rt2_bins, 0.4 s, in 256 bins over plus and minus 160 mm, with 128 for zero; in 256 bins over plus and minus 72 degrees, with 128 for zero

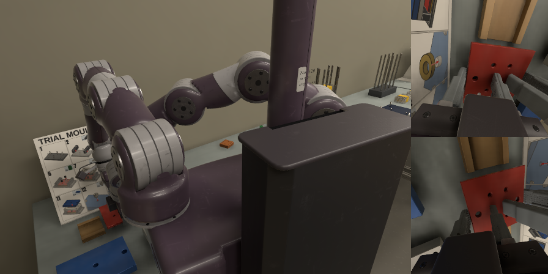R 376 248 45, 37 6 -93, 92 14 37, 37. L 457 260 44, -27 -4 -96, -95 -15 28, 46. Base. Camera -357 255 644, 83 -34 -44, -40 -91 -5

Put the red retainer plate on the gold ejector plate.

0 128 128 128 128 128 128 158 128 128 128 128 128 128 133 140 47 128
